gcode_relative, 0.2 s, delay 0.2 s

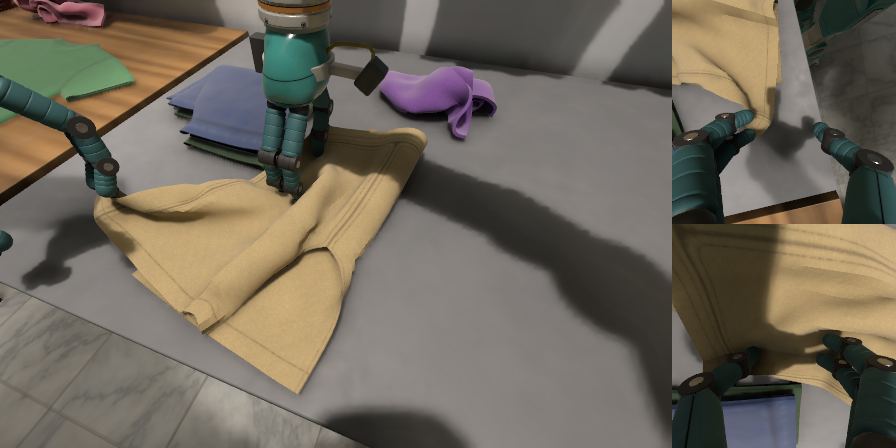R 426 154 797, -2 1 -100, -100 1 2, 63, tips 0 -34 145, 12 49 146, -12 43 146. L 242 304 852, -5 -18 -98, -95 32 -1, 63, tips 0 40 146, 12 -41 147, -12 -39 147. Base. Head 20 52. Camera 177 25 1025, 58 21 -79, 34 -94 0

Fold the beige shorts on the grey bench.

T1 G91 G1 X0.0 Y0.0 Z0.0 A0.0 B0.0 C0.0 S59.4
T2 G91 G1 X4.6 Y3.5 Z0.0 A0.7 B-1.7 C-6.6 S60.7
T2 M100 (index) 0.0 1.0 0.2
T2 M100 (middle) 0.0 1.0 0.0
